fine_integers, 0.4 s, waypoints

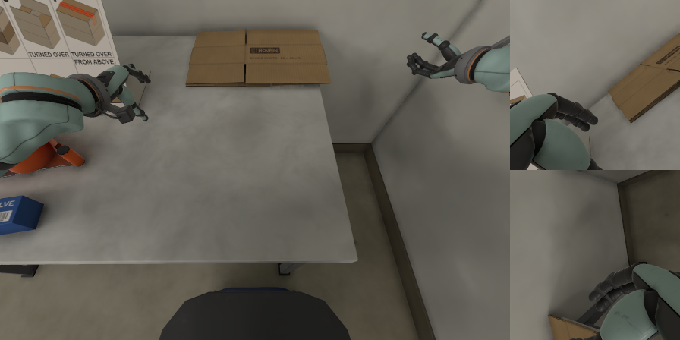R 712 -389 143, 87 48 8, 21 -22 -95, 45, tips 13 12 104, 17 70 106, 4 68 105. L 578 240 114, 36 -16 -92, -93 -5 -36, 74, tips 13 4 105, 18 -82 106, 3 -84 105. Base. Head 0 45. Camera 212 0 446, 49 0 -87, 0 -100 0
71166,-38933,14286,-14699,5997,-10875,4472,1299,1156,10448,1739,7007,10566,362,6770,10534,57840,23974,11371,-21085,20575,-5647,7426,1276,373,10510,1757,-8204,10592,318,-8423,10542,0,0,0,-11,7809

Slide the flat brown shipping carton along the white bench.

72651,-32977,7185,-14560,6696,-8997,3082,1296,2334,10252,1736,6158,10464,364,6230,10414,67094,22323,9307,-20215,20171,-5107,4650,1382,-2110,10638,1752,-6704,10771,333,-7521,10542,5,-17,-4,-8,7809
